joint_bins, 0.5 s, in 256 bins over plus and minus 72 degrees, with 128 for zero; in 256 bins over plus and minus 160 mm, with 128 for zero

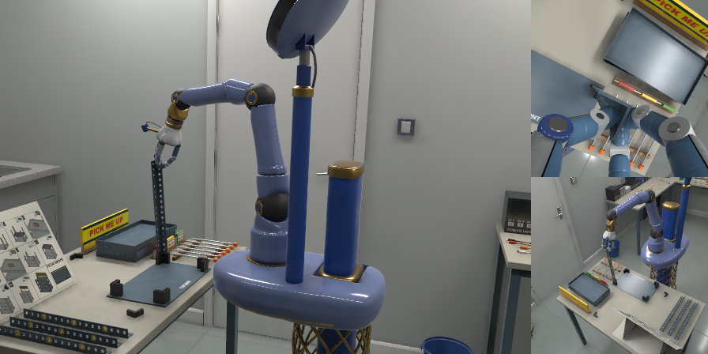R joints 41 8 27 93 2 60 73, 530 -122 371, 34 0 -94, 1 -100 0, 0, tips 0 -9 146, 5 3 145, -4 3 146. Torso joints 591. Base. Camera -469 1615 738, 32 -93 -20, -94 -33 3

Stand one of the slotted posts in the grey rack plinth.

130 123 127 138 133 120 124 73 128 128 128 128 128 128 128 128 128 128 128 128 128
